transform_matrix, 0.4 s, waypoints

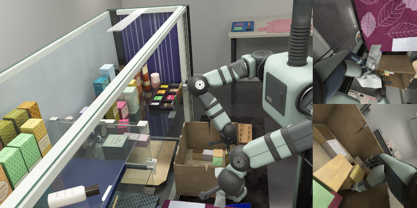R 211 -244 134, -14 -10 -99, -40 -90 15, 69, tips 12 -1 104, 17 80 105, 3 80 105, -11 80 102. L 415 224 358, 4 -93 -36, 55 -28 79, 0, tips 12 -34 104, 18 -43 106, 3 -40 106, -10 -38 102. Base. Camera 702 966 1093, -11 -88 -46, -98 19 -11
right matrix: 0.906 -0.401 -0.135 0.211 -0.415 -0.905 -0.099 -0.244 -0.082 0.146 -0.986 0.134; gripper: 0.069; thumb: 0.012 -0.001 0.104; index: 0.017 0.080 0.105; middle: 0.003 0.080 0.105; ring: -0.011 0.080 0.102
left matrix: 0.835 0.550 0.037 0.415 0.227 -0.281 -0.932 0.224 -0.502 0.787 -0.359 0.358; gripper: 0.000; thumb: 0.012 -0.034 0.104; index: 0.018 -0.043 0.106; middle: 0.003 -0.040 0.106; ring: -0.010 -0.038 0.102
base: 0.000 0.000 0.000

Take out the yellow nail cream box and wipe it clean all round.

right matrix: 0.903 -0.407 -0.136 0.210 -0.421 -0.902 -0.098 -0.245 -0.083 0.146 -0.986 0.085; gripper: 0.068; thumb: 0.013 -0.001 0.104; index: 0.017 0.079 0.105; middle: 0.003 0.079 0.105
left matrix: 0.834 0.551 0.037 0.415 0.227 -0.281 -0.932 0.224 -0.503 0.786 -0.359 0.358; thumb: 0.018 -0.068 0.083; index: 0.015 -0.020 0.093; middle: 0.005 -0.027 0.098
